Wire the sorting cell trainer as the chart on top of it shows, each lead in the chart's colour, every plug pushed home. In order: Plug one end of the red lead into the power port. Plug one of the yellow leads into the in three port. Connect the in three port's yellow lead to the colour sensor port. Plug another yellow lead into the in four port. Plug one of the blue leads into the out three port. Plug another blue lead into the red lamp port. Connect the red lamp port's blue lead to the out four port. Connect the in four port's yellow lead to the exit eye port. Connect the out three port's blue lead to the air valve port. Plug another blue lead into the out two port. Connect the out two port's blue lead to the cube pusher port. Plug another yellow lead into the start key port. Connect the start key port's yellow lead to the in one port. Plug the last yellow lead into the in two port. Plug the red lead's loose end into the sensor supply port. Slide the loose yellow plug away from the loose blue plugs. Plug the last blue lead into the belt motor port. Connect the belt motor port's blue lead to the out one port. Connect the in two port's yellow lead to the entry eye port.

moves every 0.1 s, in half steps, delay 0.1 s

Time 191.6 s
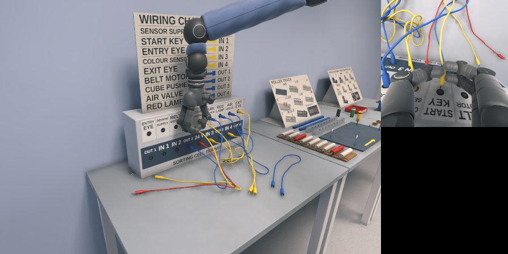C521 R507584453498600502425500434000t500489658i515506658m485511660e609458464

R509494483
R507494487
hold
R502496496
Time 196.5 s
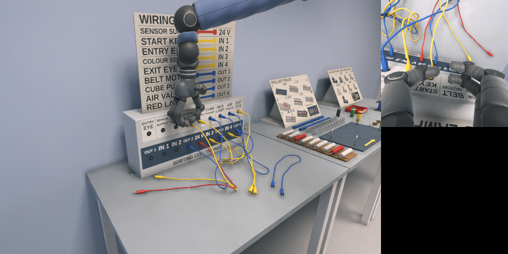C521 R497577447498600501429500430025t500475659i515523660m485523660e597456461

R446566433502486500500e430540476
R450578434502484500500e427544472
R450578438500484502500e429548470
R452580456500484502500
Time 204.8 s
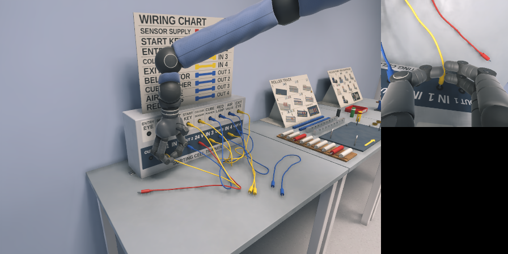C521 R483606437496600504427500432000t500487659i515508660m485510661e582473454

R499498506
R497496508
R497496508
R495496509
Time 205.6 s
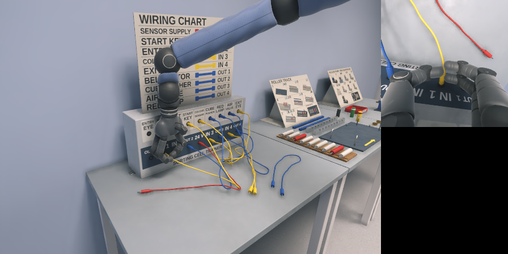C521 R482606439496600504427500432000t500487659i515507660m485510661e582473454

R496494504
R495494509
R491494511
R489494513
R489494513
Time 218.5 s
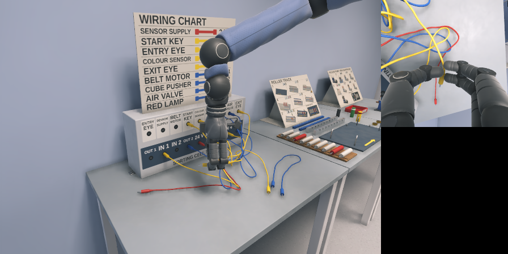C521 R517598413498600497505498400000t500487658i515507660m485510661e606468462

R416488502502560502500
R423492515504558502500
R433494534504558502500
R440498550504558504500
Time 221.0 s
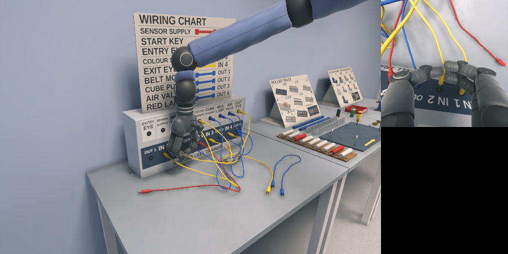C521 R496605444497600504427500431000t500487658i515507660m485510661e596475458

R494502505
R495502507
R497500506
R496496504e492496499
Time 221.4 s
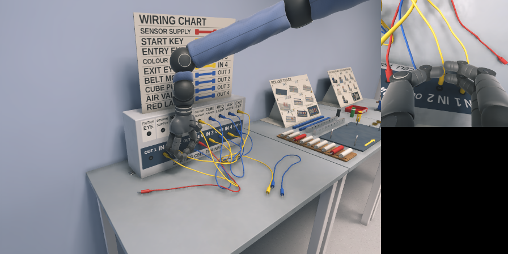C521 R494606445497600503427500431000t500487658i515507660m485510661e595475458

R497496506
R495494509t500504498i500498499m500495498
R497494508i500497499
R495494509t500505497i500497498m500494497
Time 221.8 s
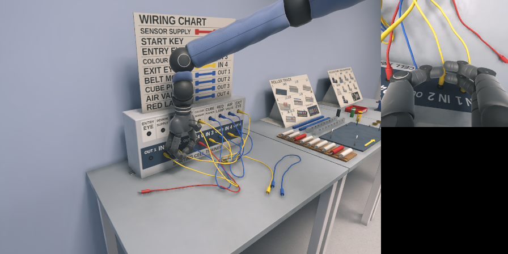C521 R494606447497600503427500431000t500487658i515507660m485510661e594474458

Ri500497498
Rt500506497i500496498m500493497
R502496498
Rt500507496m500492496
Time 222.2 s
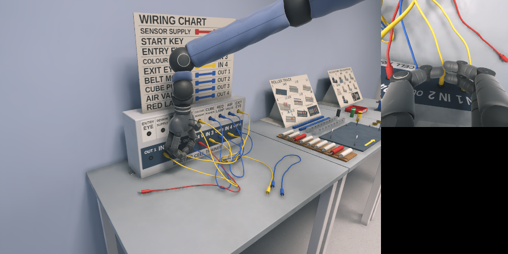C521 R494606447497600504427500431000t500488658i515506659m485510661e594474458

Ri500496498
hold
Rt500508495i500495497m500491495
hold
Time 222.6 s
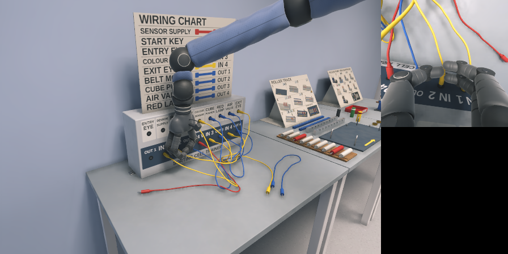C521 R494606447497600504427500431000t500488658i515506659m485510661e594474458

Rt500505497i500498498m500494497
R498496498500498500500t500503498i500499499m500495498
R496494500
R494494505
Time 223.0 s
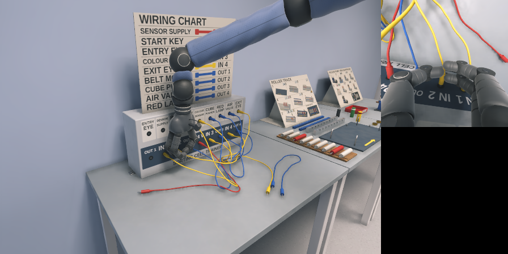C521 R494606447497600503428500430000t500487659i515506659m485510661e594474458

R493496509
R491496511
R489496513
R487494513t500504498
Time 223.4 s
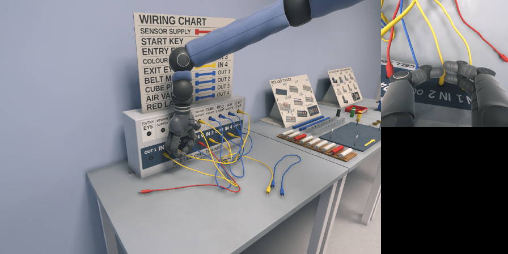C521 R493606448497600503428500431000t500487658i515506659m485510661e594475458

R487496513i500498499
R491496509t500505498i500497499m500494497
hold
hold
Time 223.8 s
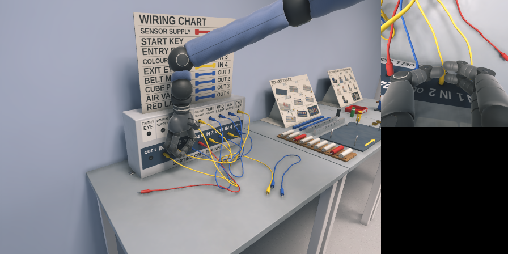C521 R493606448497600503428500431000t500488658i515506660m485510661e593475457

R493496507t500505497i500498498
Rt500500498i500503499m500499498
R494496505t500495500i500509500m500505499
R494494503t500493500i500510500m500507499
R496492500t500493501i500510501m500507500
R494490499t500493502i500505501
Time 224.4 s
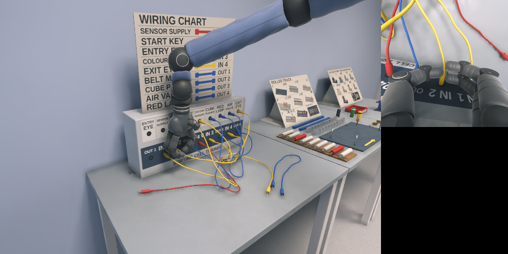C521 R493606448497600503428500431007t500485657i515514659m485515660e593475458

R489482493t500494502m500501500
R484476481500496500500t500498501
R477468468500490500500t500501500
R468464453500480500500
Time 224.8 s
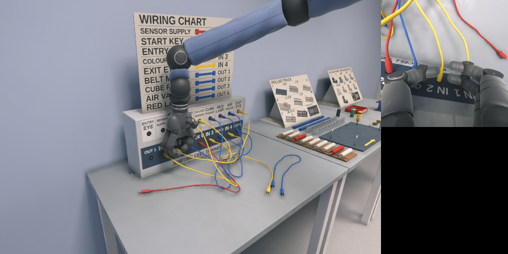C521 R490603447496600503429500430018t500477660i515518660m485517660e591473457

R458470434500466498500t500503499e453484486
R455480422498456498500t500497500i500504500m500505500e440486481
R450494410498448496500t500492500i500509500m500509500
R449510406500444496500
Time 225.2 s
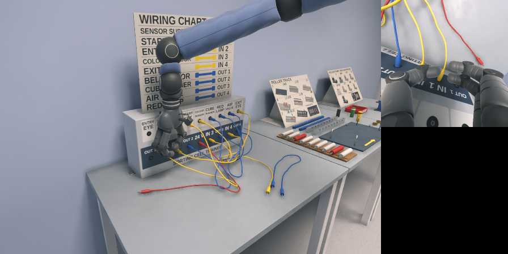C521 R482598433496600502450500414018t500479659i515519660m485519660e580470454

R447522402500442498500
R450528410498442498500
R451534428500444496500t500499500e422510455
R453536452500446498500e428510456
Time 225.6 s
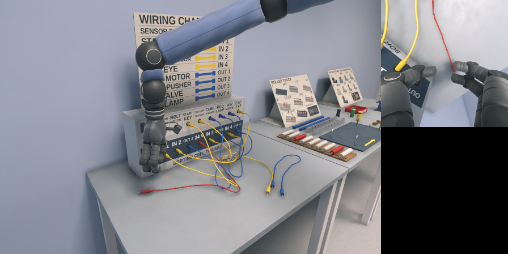C521 R471603414498600500490500401031t500473659i515526660m485526660e563472445

R460534478500454498500e444510463
R472530497500466498500
R482522506500478500500
R490512505500488502500
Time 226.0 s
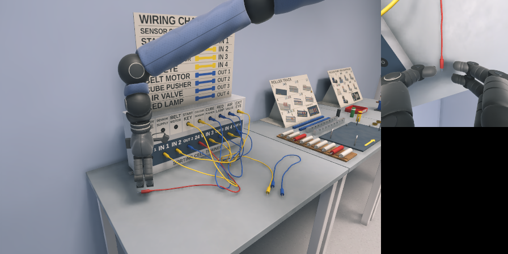C521 R463611410501600500520499402032t500472659i515527660m485526660e554474439

R498506504
hold
hold
hold
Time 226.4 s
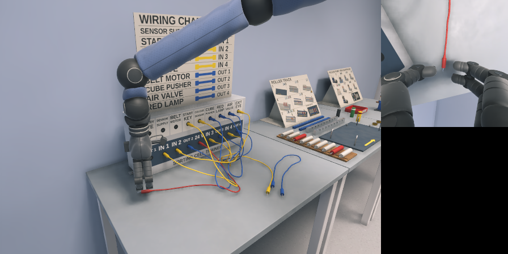C521 R462613411500600499523500403032t500472659i515527660m485526660e554474439

hold
R506504499t500506500i500495500m500495500
R514514501
R522524502502502500500i500495500m500495500
R526528504502504500500t500503500i500495500m500495500
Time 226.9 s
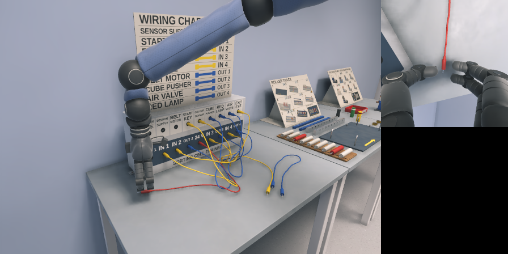C521 R464615411500600500523500403023t500477659i515523660m485522660e556476439

R522530502502504500500t500502500i500495500m500496500
R514528501t500502500
R506524497500502500500t500499500i500499500m500499500
R502518498t500501499i500498499m500498499
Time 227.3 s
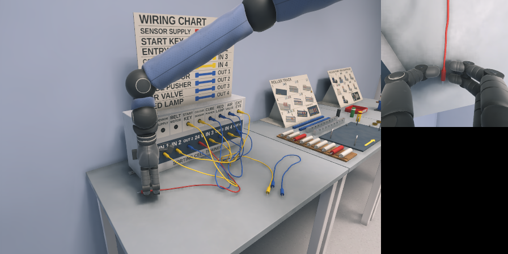C521 R468621412500600501521501402016t500479659i515518660m485518660e557480439

R502512496t500502500i500499500m500499500
R500506498t500502499i500498499
R500502498t500504498i500497499m500497499
Rt500501500i500501500m500500501
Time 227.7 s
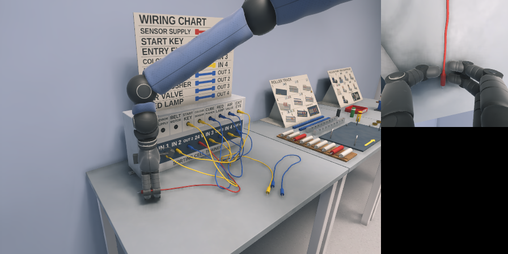C521 R468624412500600500520500402014t500481658i515517660m485517660e557481439

hold
Rt500503501i500496501m500496501
Rt500504501i500496501
hold
Rt500504500i500495500m500496500
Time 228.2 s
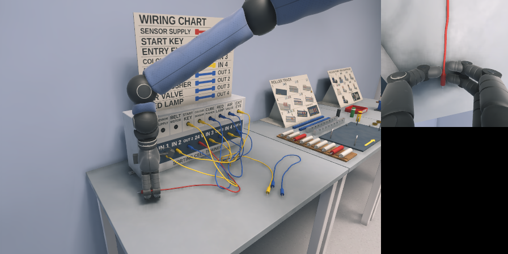C521 R468624412500600500520500402006t500485658i515513660m485513660e557481439

Rt500499500i500495500m500500501
hold
Ri500495500m500501500
Ri500495500
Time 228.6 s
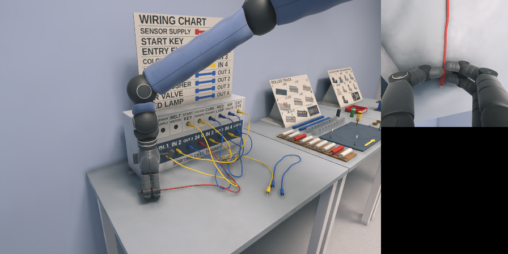C521 R468624412500600500520500402003t500484658i515509660m485512660e557481439

Ri500495500
Rt500501500i500501500
Rt500503499i500499499m500498500
Rt500504499
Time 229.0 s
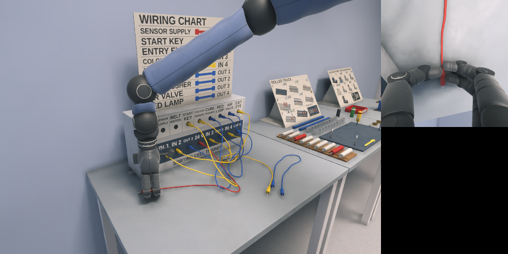C521 R468624412500600500520500402003t500484658i515506660m485513659e557481439

hold
Rm500497499
hold
hold
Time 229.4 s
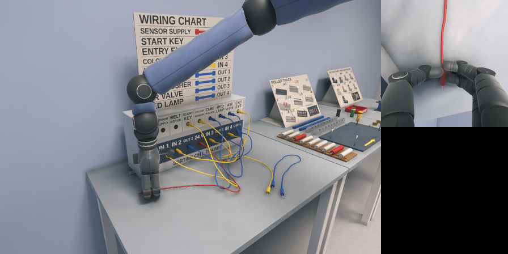C521 R468624412500600500520500402001t500486658i515506659m485512659e557481439

hold
Rt500504498i500497499m500497499
hold
hold
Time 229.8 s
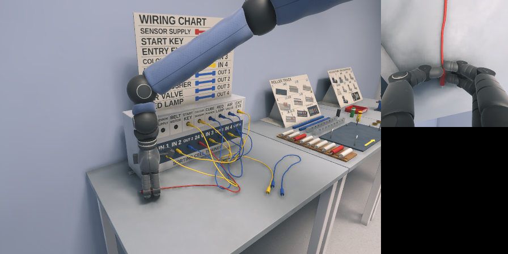C521 R468624412500600500520500402000t500486658i515506660m485512659e557481439

R502496498t500505497i500496498m500496498
R502490498m500495498
R502476500500502500500
R506460501500508500500t500503499i500498499m500497499e505480510
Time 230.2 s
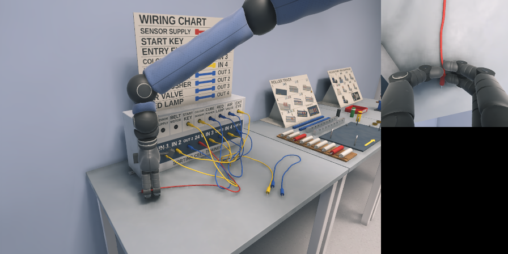C521 R468622412500600500520500402000t500487658i515506660m485511659e558480440

R515444507500518500500t500502499e520470520
R523432512500530502500
R534422519500544502500m500498499
R542418524500552502500
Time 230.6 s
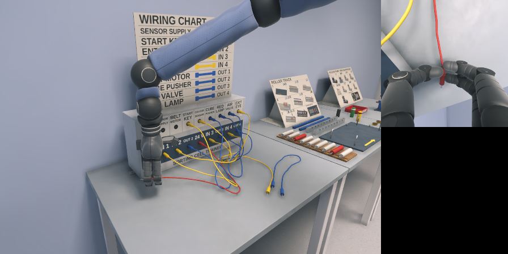C521 R473609415499600501499501400000t500486658i515506660m485511660e566474446

R549418532500556502500
R553420533500560502500
R551422535500560500500e565470532
R543424536500558500500e553468525
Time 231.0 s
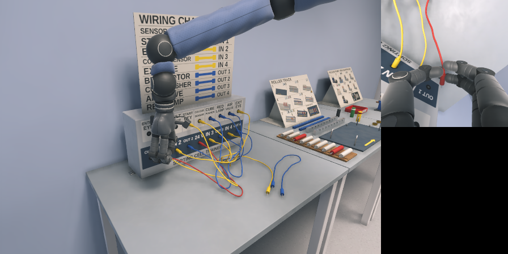C521 R483593423497600502458500409000t500486658i515506660m485511660e581467454

R528430538500556500500e538464519
R513440537500554500500e515452511
R497456532502544500500e500456504
R490476523502532500500
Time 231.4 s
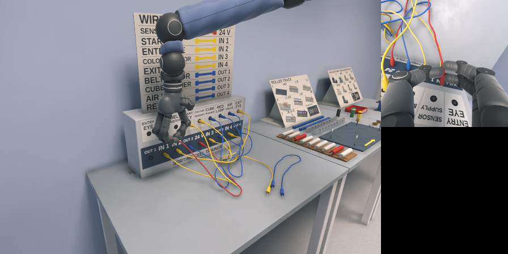C521 R487581431497600503427500431000t500486658i515506660m485511660e586458457

R491492511502520500500
R496498504
R500502498500502500500
hold
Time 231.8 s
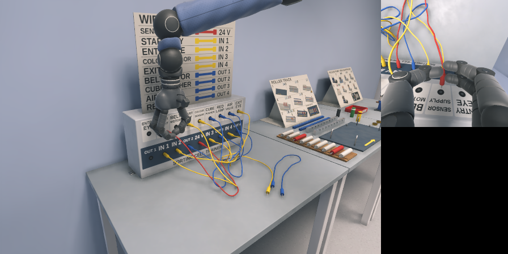C521 R486580433497600504421500438000t500486658i515506660m485511660e586458457

hold
hold
R500498500
R498498502
R496498504
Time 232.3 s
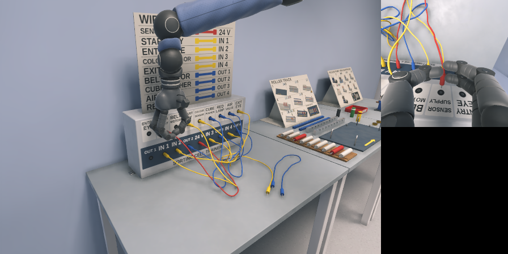C521 R485581433497600504421500438000t500486658i515506660m485511660e586458457

R495496507502500502500
R495496507502498502500
R495498507
R495500507
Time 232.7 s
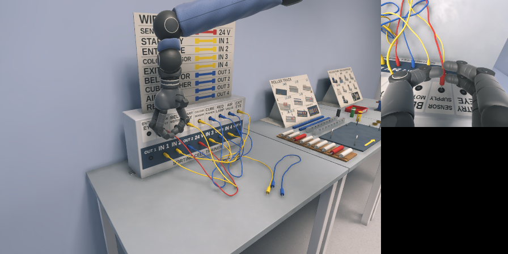C521 R484581435496600505422500438000t500486658i515506660m485511660e586458457

R494502505
R494502505
R496500504
R496496504
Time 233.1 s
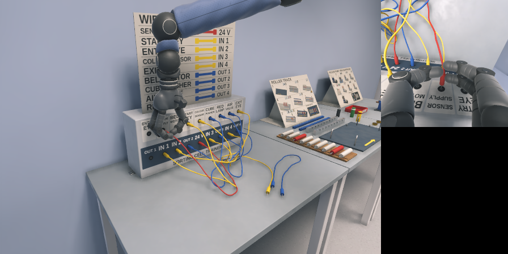C521 R483582437497600505422500438000t500486658i515506660m485511660e585459457

R495496507
R495494507
R495496507
R495496507
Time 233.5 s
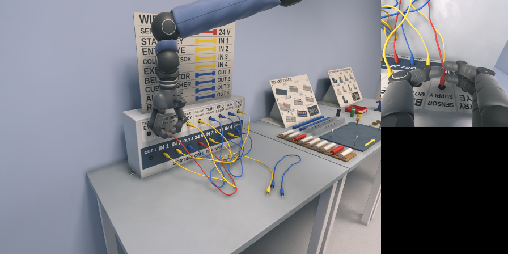C521 R482581438496600505422500437000t500486658i515506660m485512660e584459457

hold
hold
R498492502
R496490502
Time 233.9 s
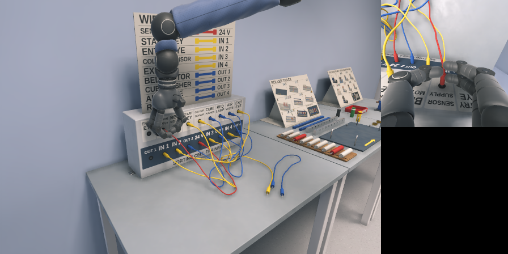C521 R482581439496600505422500437000t500486658i515506660m485512660e584459457

R494490505
R493492509
R491494511t500503499m500497499
R491494511
